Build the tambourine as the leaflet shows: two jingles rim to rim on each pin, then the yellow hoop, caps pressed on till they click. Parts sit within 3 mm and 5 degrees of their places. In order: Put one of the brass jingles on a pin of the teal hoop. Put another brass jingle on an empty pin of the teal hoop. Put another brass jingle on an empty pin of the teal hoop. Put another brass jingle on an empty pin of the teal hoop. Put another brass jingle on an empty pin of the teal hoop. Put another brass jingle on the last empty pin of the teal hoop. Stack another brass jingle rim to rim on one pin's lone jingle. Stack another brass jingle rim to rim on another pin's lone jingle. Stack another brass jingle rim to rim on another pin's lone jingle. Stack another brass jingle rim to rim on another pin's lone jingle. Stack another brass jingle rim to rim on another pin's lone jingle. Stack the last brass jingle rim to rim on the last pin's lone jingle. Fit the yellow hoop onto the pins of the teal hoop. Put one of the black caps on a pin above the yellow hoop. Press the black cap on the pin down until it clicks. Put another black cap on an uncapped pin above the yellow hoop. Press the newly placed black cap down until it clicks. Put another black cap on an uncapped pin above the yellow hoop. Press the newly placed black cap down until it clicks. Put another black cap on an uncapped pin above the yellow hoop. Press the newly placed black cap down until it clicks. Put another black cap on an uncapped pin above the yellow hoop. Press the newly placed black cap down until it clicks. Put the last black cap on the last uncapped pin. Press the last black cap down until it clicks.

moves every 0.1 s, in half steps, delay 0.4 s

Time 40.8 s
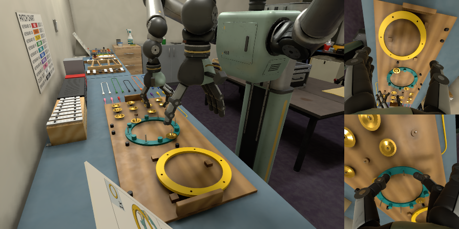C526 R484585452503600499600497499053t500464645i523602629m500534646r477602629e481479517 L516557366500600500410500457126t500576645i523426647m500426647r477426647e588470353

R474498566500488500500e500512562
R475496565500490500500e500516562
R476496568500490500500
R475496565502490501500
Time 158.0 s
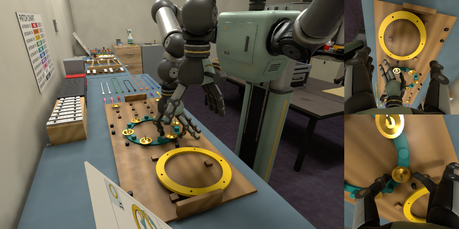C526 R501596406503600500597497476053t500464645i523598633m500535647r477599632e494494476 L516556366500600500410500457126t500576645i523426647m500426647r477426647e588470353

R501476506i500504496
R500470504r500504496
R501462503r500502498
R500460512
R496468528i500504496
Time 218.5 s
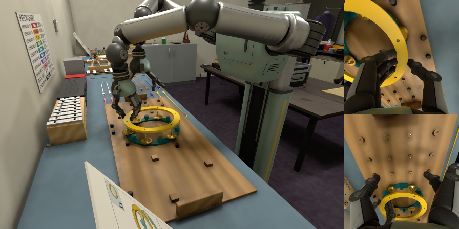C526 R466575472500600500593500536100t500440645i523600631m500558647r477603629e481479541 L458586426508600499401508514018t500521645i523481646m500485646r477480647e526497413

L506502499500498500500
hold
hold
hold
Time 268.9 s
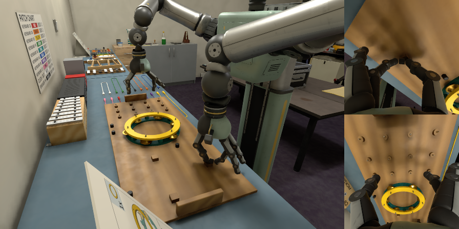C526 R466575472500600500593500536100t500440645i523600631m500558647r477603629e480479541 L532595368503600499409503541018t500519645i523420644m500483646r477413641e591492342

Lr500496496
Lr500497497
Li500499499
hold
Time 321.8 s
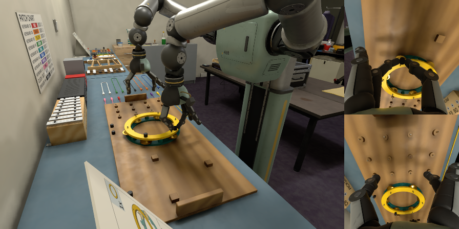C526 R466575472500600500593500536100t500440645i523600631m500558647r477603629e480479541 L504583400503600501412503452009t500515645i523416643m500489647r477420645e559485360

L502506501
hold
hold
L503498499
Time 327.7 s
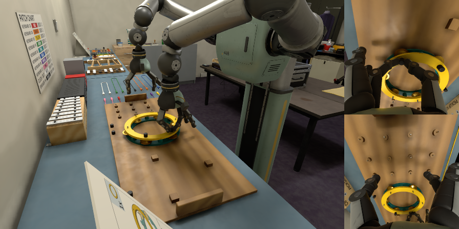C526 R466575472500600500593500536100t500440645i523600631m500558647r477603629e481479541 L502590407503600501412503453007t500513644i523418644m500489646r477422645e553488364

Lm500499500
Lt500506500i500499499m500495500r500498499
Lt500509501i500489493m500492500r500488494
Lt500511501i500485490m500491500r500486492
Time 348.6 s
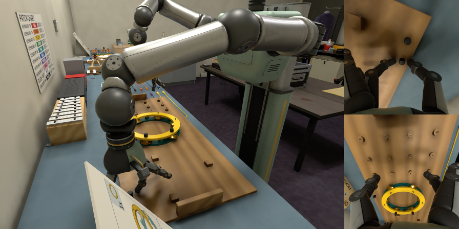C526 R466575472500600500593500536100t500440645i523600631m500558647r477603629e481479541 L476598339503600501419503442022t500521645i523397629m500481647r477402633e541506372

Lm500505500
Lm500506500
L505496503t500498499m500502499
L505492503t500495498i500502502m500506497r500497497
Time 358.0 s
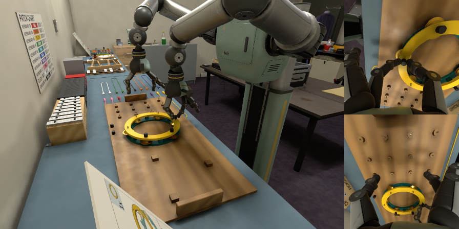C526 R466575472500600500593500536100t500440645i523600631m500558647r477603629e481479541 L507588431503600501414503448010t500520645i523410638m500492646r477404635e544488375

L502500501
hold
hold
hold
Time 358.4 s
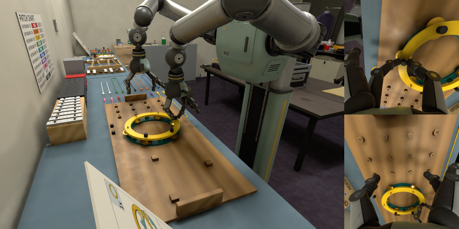C526 R466575472500600500593500536100t500440645i523600631m500558647r477603629e481479541 L507589431503600501414503448010t500520645i523410638m500492646r477404635e544488374

hold
Lt500498499m500502499
Lt500499500m500501500
Lt500501500m500499500
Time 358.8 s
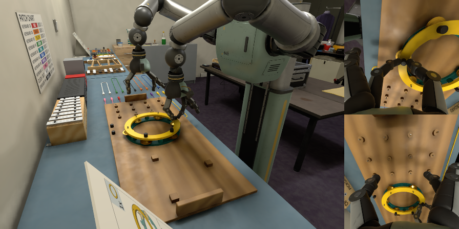C526 R466575472500600500593500536100t500440645i523600631m500558647r477603629e481479541 L507589431503600501414503448010t500520645i523410638m500492646r477404635e544488375

hold
Lt500502500m500499500
Lt500502500m500499500
Lt500505500i500499500m500495500
Lt500508500i500494496m500488500r500497497
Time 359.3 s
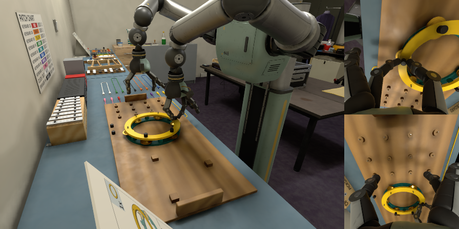C526 R466575472500600500593500536100t500440645i523600631m500558647r477603629e481479541 L507589431503600501414503448011t500520645i523410638m500491647r477404635e544488375

Lt500509500i500492494m500486500r500495496
Lt500506500i500491493
Lt500502500i500493495
Lt500499500m500497500r500496496
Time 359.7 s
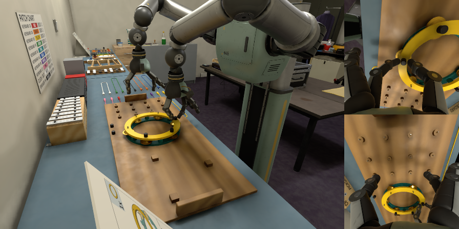C526 R466575472500600500593500536100t500440645i523600631m500558647r477603629e481479541 L507589431503600501414503448017t500523645i523409638m500489647r477404635e544488375

Lt500498500i500497498r500497497
Lt500497500
Lr500496496
Lr500496496
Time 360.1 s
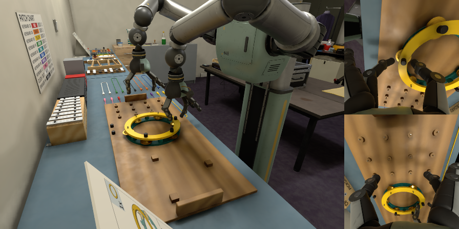C526 R466575472500600500593500536100t500440645i523600631m500558647r477603629e481479541 L507589431503600501414503448035t500530645i523400631m500477647r477400632e544488375

hold
L503498499
L503496499
L503492499499500502500
L503488499
L500486500498500503500
L498486499
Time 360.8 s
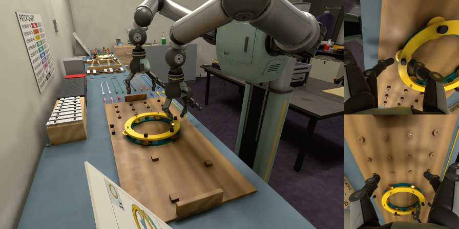C526 R466575472500600500593500536100t500440645i523600631m500558647r477603629e481479541 L507589431503600501414503448034t500527645i523397629m500475647r477401632e544488375

L499488502e502488504
L499490502501500503500
L500494500
hold
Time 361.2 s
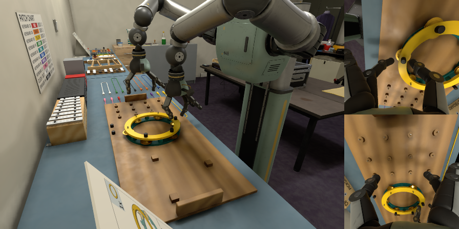C526 R466575472500600500593500536100t500440645i523600631m500558647r477603629e481479541 L507588431502600501414502448034t500527645i523397629m500475647r477401632e544487375

hold
hold
Lt500496500m500504500r500497497
Lt500494500m500506500
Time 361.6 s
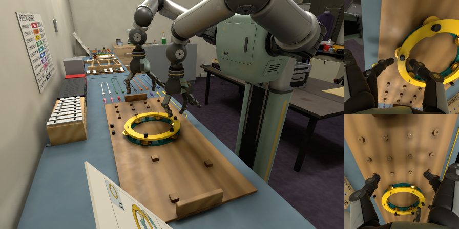C526 R466575472500600500593500536100t500440645i523600631m500558647r477603629e481479541 L506586431500600500414500448034t500527645i523397629m500475647r477401632e545485375

hold
Lt500494500m500506500
Lt500494500m500506500
Lt500494500m500506500
Lt500494500m500506500r500496496
Lt500494500m500506500
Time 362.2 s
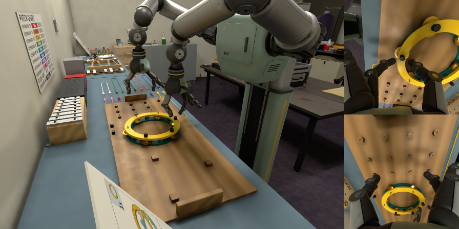C526 R466575472500600500593500536100t500440645i523600631m500558647r477603629e481479541 L506586431500600500414500448025t500523645i523397629m500480647r477401633e545485375

Lt500494500m500506500
Lt500494500m500506500
Lt500494500m500506500
Lt500494500
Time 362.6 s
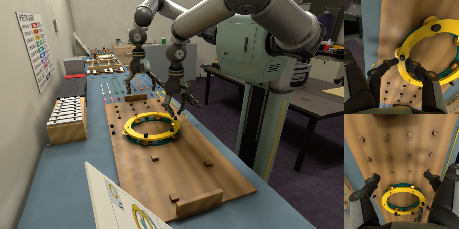C526 R466575472500600500593500536100t500440645i523600631m500558647r477603629e481479541 L506586431500600500414500448013t500517645i523397629m500486647r477402633e545485375

Lt500496498m500506497r500496496
Lt500487493i500502502m500521489r500498498
Lt500477487i500505504m500535477r500501500
Lt500471481i500508506m500542467r500503503
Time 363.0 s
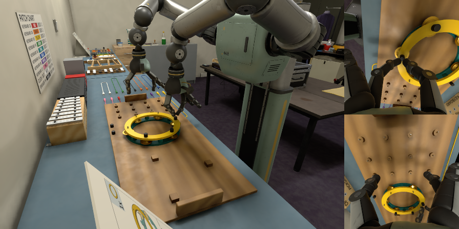C526 R466575472500600500593500536100t500440645i523600631m500558647r477603629e481479541 L506586431500600500414500448000t500510645i523397629m500493647r477402633e545485375

Li500507506r500504503
Li500506505r500504503
L503500499i500507505r500504503
L503502499r500504503
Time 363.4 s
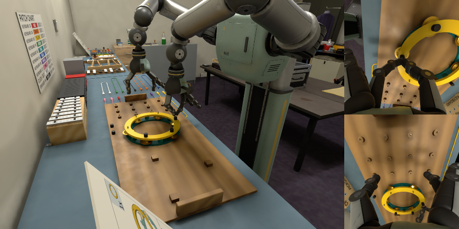C526 R466575472500600500593500536100t500440645i523600631m500558647r477603629e481479541 L506586431500600500414500448000t500507644i523401632m500496646r477405635e545485375

L503504499
L503504499i500505503
L503506499i500505503
L502506501i500505503
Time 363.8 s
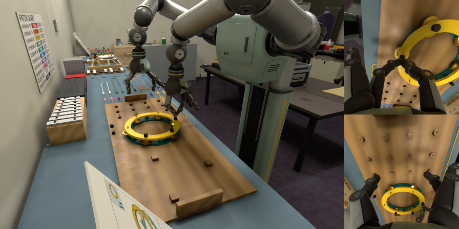C526 R466575472500600500593500536100t500440645i523600631m500558647r477603629e481479541 L506586431500600500414500448000t500506644i523409638m500496646r477409639e545485375

L502508501i500504502
L502510501
L503510499i500502501
L503512499i500502501
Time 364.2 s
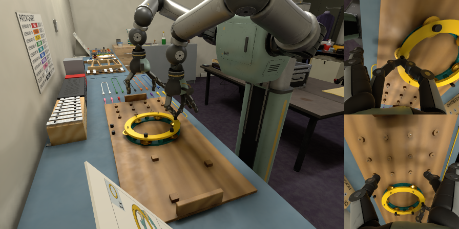C526 R466575472500600500593500536100t500440645i523600631m500558647r477603629e481479541 L506587431500600500414500448000t500506644i523414642m500496646r477411640e545486375

Li500502501
hold
Li500502501
hold
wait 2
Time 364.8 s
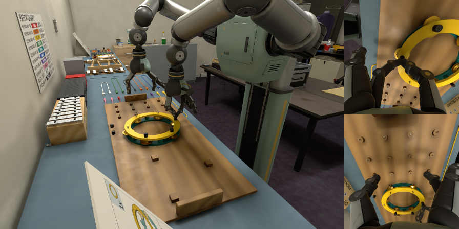C526 R466575472500600500593500536100t500440645i523600631m500558647r477603629e481479541 L506587431500600500414500448000t500506644i523419644m500496646r477411640e545486375

hold
L502510501
L503508499
L503502499
L503498499
L503494499
L503492499
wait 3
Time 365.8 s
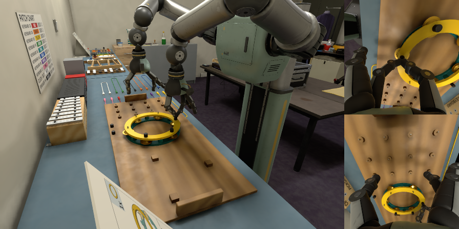C526 R466575472500600500593500536100t500440645i523600631m500558647r477603629e481479541 L506587431500600500414500448000t500506644i523420645m500496646r477411640e545486375

Lt500473483m500541468
Lt500482489i500494497m500530479r500497497
Lt500501498i500484490m500505495r500495497
Lt500514501i500484490m500486500r500489491
Lt500515501i500487491m500484500r500488491
Li500489491m500486502
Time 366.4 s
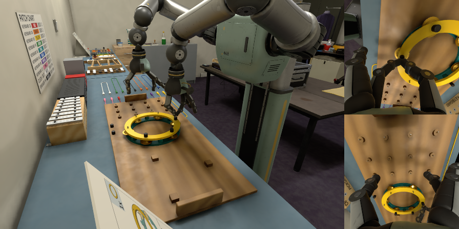C526 R466575472500600500593500536100t500440645i523600631m500558647r477603629e481479541 L506586431500600500414500448000t500506644i523420645m500496646r477411640e545486375

Lm500492501r500494495
hold
hold
hold
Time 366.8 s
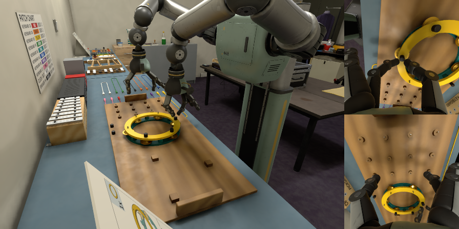C526 R466575472500600500593500536100t500440645i523600631m500558647r477603629e481479541 L506586431500600500414500448014t500517644i523404635m500485646r477402633e545486375

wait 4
L502500501
L502502501
L501508498
L501510498
L503512499
L502510501
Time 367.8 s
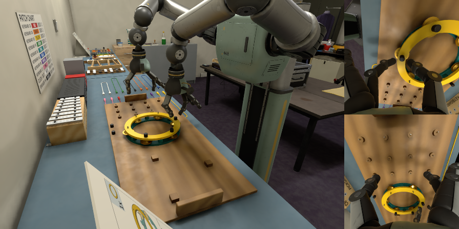C526 R466575472500600500593500536100t500440645i523600631m500558647r477603629e481479541 L506586431500600500414500448024t500522645i523398629m500480646r477398630e545486375

L502508501
L502504501
hold
hold
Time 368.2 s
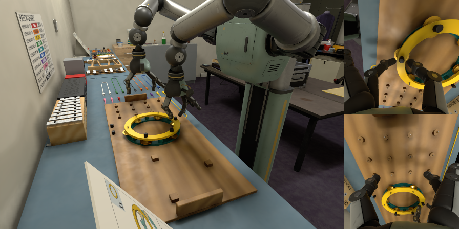C526 R466575472500600500593500536100t500440645i523600631m500558647r477603629e481479541 L506588431500600500414500448024t500522645i523398629m500480646r477398630e544487375

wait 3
Lt500497500m500503500
Lt500495500m500505500
hold
Lt500496500m500505500
Lt500496500m500505500
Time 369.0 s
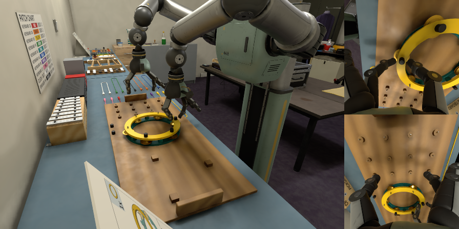C526 R466575472500600500593500536100t500440645i523600631m500558647r477603629e481479541 L506590431500600500414500448024t500522645i523398629m500480646r477398630e544488375

Lt500496500m500505500
Lt500496500m500505500
L503500499t500499499m500503498
Lt500496498i500504504m500508496r500502502
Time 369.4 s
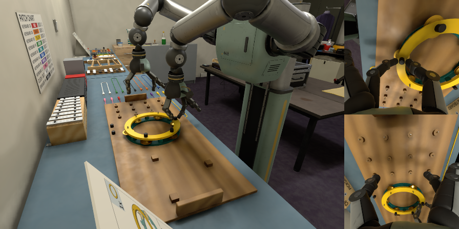C526 R466575472500600500593500536100t500440645i523600631m500558647r477603629e481479541 L506590431500600500414500448014t500517645i523398629m500485646r477398630e544488375

Li500506505r500506505
Lt500494498m500508497r500507506
Li500506505r500507506
Li500506505r500506505
Li500507505
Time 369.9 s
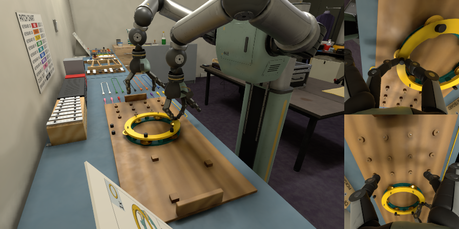C526 R466575472500600500593500536100t500440645i523600631m500558647r477603629e481479541 L506590431500600500414500448010t500516645i523399630m500488646r477398630e544488375

Lt500496499i500505504m500507498
Lt500497499i500500499m500505499r500499499
L502496501i500499499r500497498
L502494501i500498498r500496497
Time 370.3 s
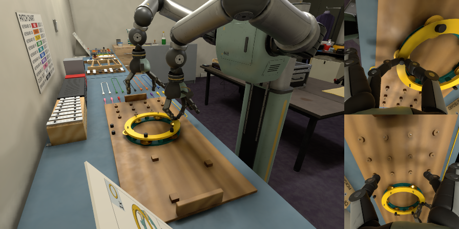C526 R466575472500600500593500536100t500440645i523600631m500558647r477603629e481479541 L506590431500600500414500448010t500515644i523406636m500488646r477406637e544488375

L503494499i500501501
L503494499
hold
Li500500499
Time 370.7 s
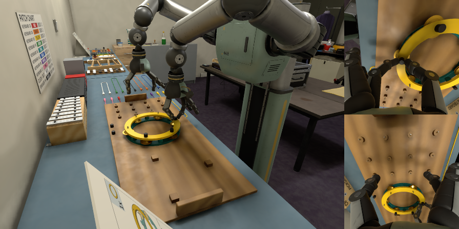C526 R466575472500600500593500536100t500440645i523600631m500558647r477603629e481479541 L506590431500600500414500448010t500515645i523408638m500487647r477408638e544488375

Lt500496499i500499499m500507498
Lt500495499i500501500m500508497r500499499
Lt500495498i500504502r500501500
Lt500494498i500506504m500509496
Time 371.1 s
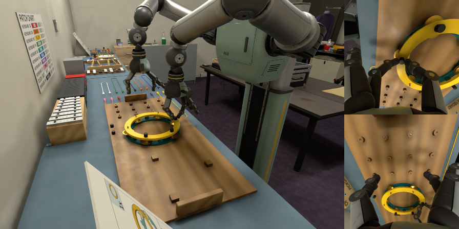C526 R466575472500600500593500536100t500440645i523600631m500558647r477603629e481479541 L506589431500600500414500448010t500515645i523409639m500487647r477406637e544488375

Li500506504r500501500
Lt500494498i500505503
hold
L502498501
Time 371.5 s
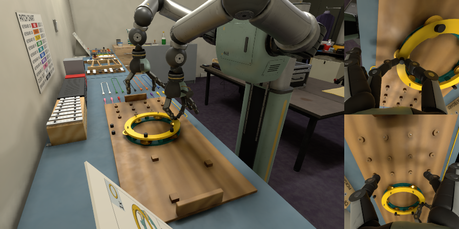C526 R466575472500600500593500536100t500440645i523600631m500558647r477603629e481479541 L506589431500600500414500448010t500515645i523411639m500488647r477409639e544488375

L502500501
L503500499
hold
L503498499t500496499i500499499m500506498
Li500496498r500493495
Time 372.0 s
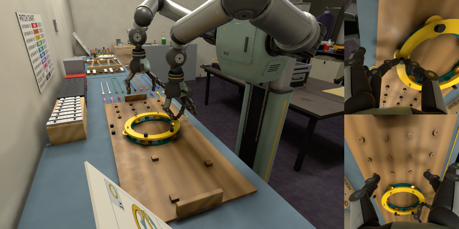C526 R466575472500600500593500536100t500440645i523600631m500558647r477603629e481479541 L506589431500600500414500448010t500515645i523417643m500488647r477413641e544488375

Li500494497r500492494
Li500494497r500492494
Lt500498499i500499500m500503499r500497498
Lt500500499i500504502m500501500r500502501
Lt500501500m500499500
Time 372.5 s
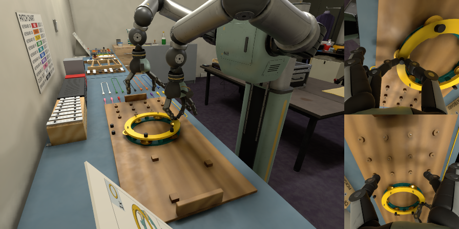C526 R466575472500600500593500536100t500440645i523600631m500558647r477603629e481479541 L506589431500600500414500448010t500515645i523417642m500488647r477413641e544488375

Lt500501500i500503501
Lt500501500i500501500m500499499r500498499
Lt500502500i500499499m500498500r500495497
Lt500505500i500498499m500495500r500494496
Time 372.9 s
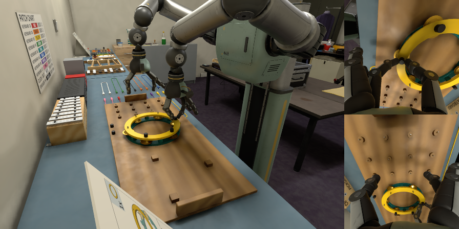C526 R466575472500600500593500536100t500440645i523600631m500558647r477603629e481479541 L506589431500600500414500448011t500516645i523412641m500487647r477411640e544488375

Lt500506500i500490494m500493500r500489493
Li500486491
Li500486491r500487490
Li500490493
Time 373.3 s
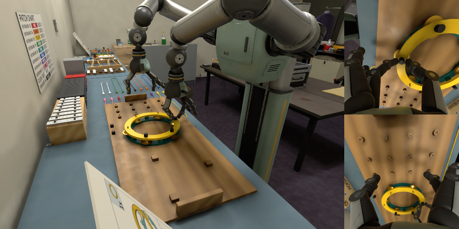C526 R466575472500600500593500536100t500440645i523600631m500558647r477603629e481479541 L506589431500600500414500448014t500517645i523416642m500485647r477414642e544488375

Li500495495
Li500498498r500493494
Li500498498r500493494
Lr500493494
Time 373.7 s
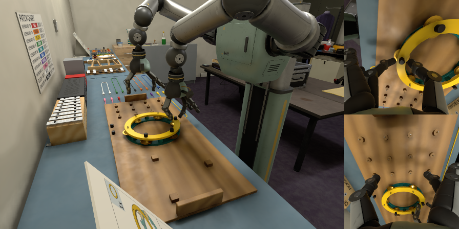C526 R466575472500600500593500536100t500440645i523600631m500558647r477603629e481479541 L506589431500600500414500448025t500523645i523401633m500479647r477406636e544488375

Lr500496496
hold
hold
R501498498500498500500t500505500i500502498m500497500 L503496499
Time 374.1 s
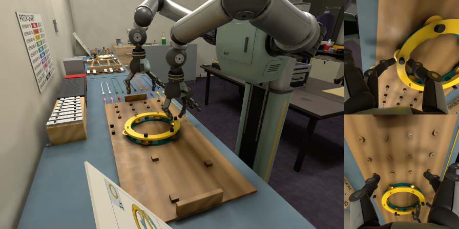C526 R466575472500600500593500536100t500440645i523600631m500558647r477603629e481479541 L506589431500600500414500448026t500523645i523398630m500479647r477400632e544488375

R500498496500496500500t500508500m500493500 L503490499
R498500492500494500500t500511500m500490500 L503480499
R497500491500490500500t500510500m500489500 L502474497
R495500490500488500500m500488500 L498474484
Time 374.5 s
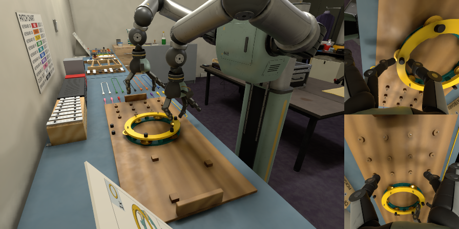C526 R466575472500600500593500536100t500440645i523600631m500558647r477603629e481479541 L506589431500600500414500448026t500523645i523398629m500479647r477398629e544488375

R494500487500484500500t500505500m500488500 L495480471
R492500483500480500500t500505500m500488500 L492488457
R490498479502480501500t500506500m500488500 L489496447500498500500e517494480
R489498476502476501500t500508500m500488500 L487498442500492500500
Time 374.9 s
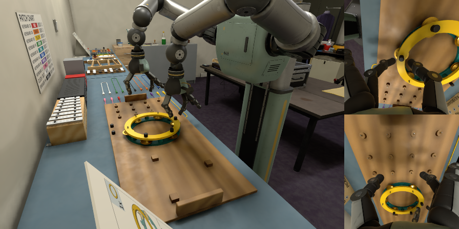C526 R464576471500600500591500541080t500450645i523600632m500548647r477603629e480479540 L506585430500600500414500449026t500523645i523398629m500479647r477397629e545486375

R490498475500474500500t500508500m500488500 L488500438500488500500
R487500475500472500500t500509500m500489500 L486502429500484500500
R484498473500470500500t500511500m500495500 L482500424500482500500
R483500470500468500500t500512500m500495500 L484498421500482500500
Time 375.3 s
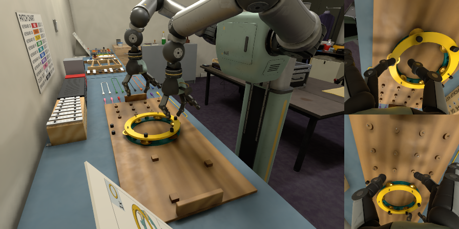C526 R462576467500600501584499554061t500455645i523600632m500534647r477603629e480479535 L503583421500600500415500447026t500523645i523398629m500479647r477397629e549484370

R482502469499466502500t500512500 L484498418500480500500
R483500470499466502500t500503499m500494499 L483498415500480500500
R485498469500466500500t500512496i500501499m500480493r500496504 L481498414500480500500
R483496468502464501500t500503500i500503497m500501500r500500501e510494447 L481498414500480500500e510504492
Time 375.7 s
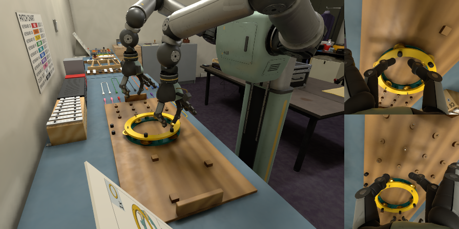C526 R459576461501600501570499571040t500465645i523600632m500523647r477603629e480478528 L499584405501600501422501437026t500523645i523398629m500479647r477397629e554485364

R481496466502464501500t500503500m500499500e513494447 L482500413500480500500
R481498466500462500500t500501501i500503497m500510503e508506450 L480498413500480500500
R481502466500462500500i500503498r500501499e500520455 L481500414498478499500
R478502467500462500500e501520453 L482500417498478499500
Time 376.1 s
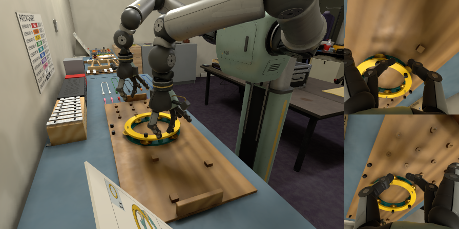C526 R454576454501600501549499587020t500475644i523599632m500512644r477602630e481478520 L495583386501600502432502426026t500523645i523398629m500479647r477397629e559487359

R478502467500462500500i500504496e508516450 L482498417500480500500
R480502468500462500500r500502498e507522452 L484498418500480500500
R482502469500464500500e507524452 L484496418500480500500
R482502469500464500500i500501499e511520450 L481496426499482502500
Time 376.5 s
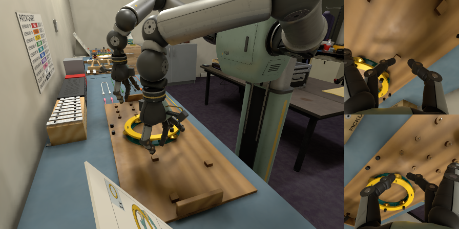C526 R450576446500600502522498597025t500477644i523599632m500519646r477601630e482479510 L491584367502600502445503417026t500523645i523398629m500479647r477397629e560488358

R482502469499464502500e514522449 L480498428499482502500
R484504473499466502500e511528453 L484498433498486499500
R485506476500466500500e513530451 L489498436498490499500
R485510479500468500500e511532453 L489502443
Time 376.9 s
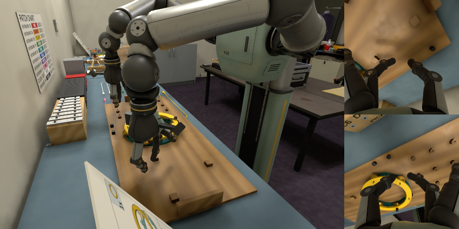C526 R445577439500600502494498600025t500477644i523602629m500520646r477601631e484482500 L486584349502600503458504409026t500523645i523398629m500479647r477397629e558491359

R489516481500470500500e510536459 L491508451
R493522488499472502500e505532470 L494520472
R496526495499474502500e501530479 L497530493
R500526500500484500500e500530486 L504534505
